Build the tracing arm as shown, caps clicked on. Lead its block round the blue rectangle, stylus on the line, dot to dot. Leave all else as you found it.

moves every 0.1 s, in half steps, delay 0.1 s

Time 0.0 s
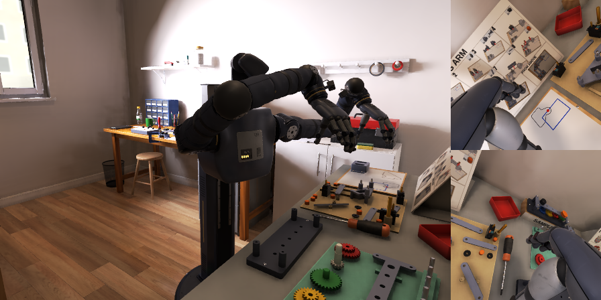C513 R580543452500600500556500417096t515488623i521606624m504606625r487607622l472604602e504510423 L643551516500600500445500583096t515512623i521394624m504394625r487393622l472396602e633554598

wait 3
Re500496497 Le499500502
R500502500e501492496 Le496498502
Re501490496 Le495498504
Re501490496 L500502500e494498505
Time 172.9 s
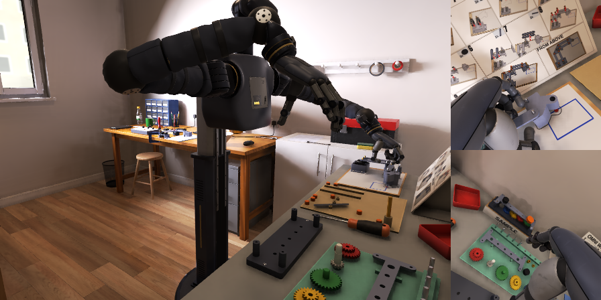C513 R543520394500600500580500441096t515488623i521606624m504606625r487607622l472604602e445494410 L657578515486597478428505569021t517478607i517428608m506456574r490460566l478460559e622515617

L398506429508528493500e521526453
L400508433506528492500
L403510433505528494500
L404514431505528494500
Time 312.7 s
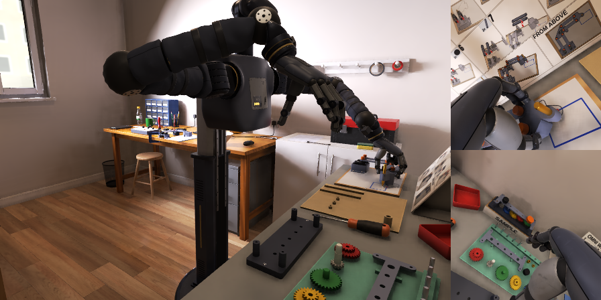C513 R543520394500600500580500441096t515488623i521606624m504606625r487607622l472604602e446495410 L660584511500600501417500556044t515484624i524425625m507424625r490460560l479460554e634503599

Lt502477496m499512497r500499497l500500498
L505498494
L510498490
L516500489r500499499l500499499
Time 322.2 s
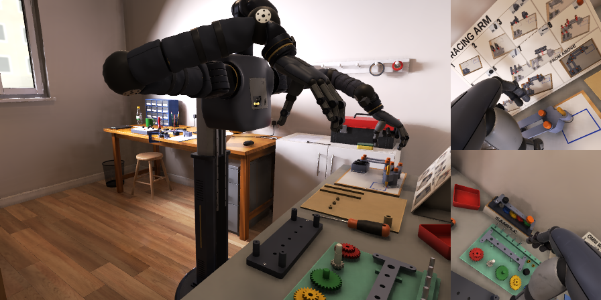C513 R543520394500600500580500441096t515488623i521606624m504606625r487607622l472604602e445495410 L657557513501600500417501556062t515492624i523415625m506415625r490460566l478461560e630492606

hold
hold
hold
hold
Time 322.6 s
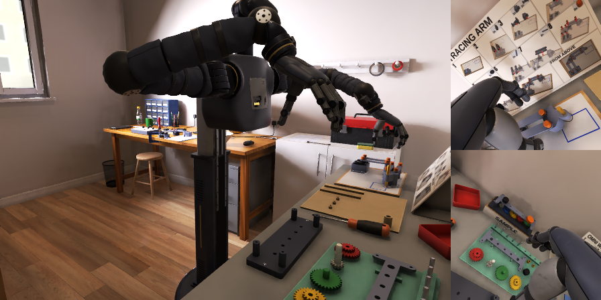C513 R543520394500600500580500441096t515488623i521606624m504606625r487607622l472604602e445495410 L657556513501600500417500556062t515492624i523415625m506415625r490460566l478461560e630492606

hold
hold
hold
hold
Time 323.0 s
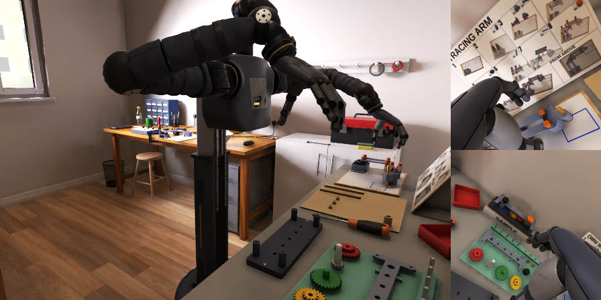C513 R543520394500600500580500441096t515488623i521606624m504606625r487607622l472604602e445495410 L657556513501600500417500556062t515492624i523415625m506415625r490460566l478461559e630492606

done
